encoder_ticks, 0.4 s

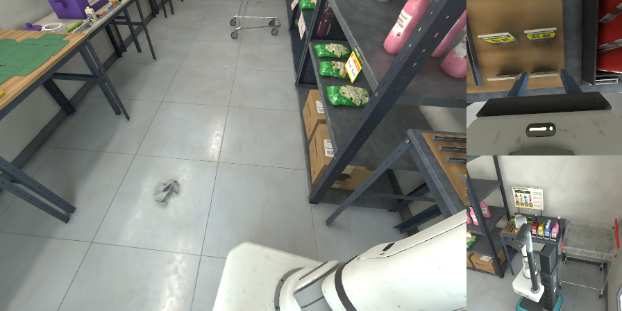R joints 48 15 113 -18 36 46, 378 -411 927, 5 -33 -94, -99 -16 0, 67. Torso joints 389. Base. Camera -4 170 1413, 59 16 -79, 27 -96 0
2592,2218,3335,1844,2463,2572,67,389,0,0,2048

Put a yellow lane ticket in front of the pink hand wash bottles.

2593,2224,3341,1839,2451,2578,67,389,0,0,2048
